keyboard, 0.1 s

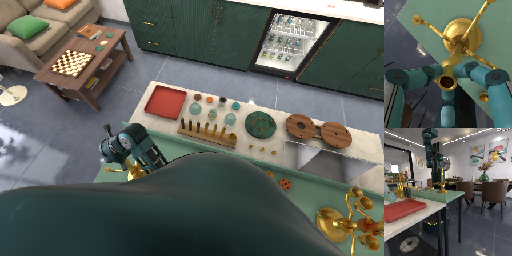R -285 660 195, -19 98 -3, 98 19 0, 18, tips 0 -17 151, 15 8 151, -16 9 152. Base. Camera 1718, 0 89 46, 100 0 0

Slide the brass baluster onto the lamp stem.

> f3 x15
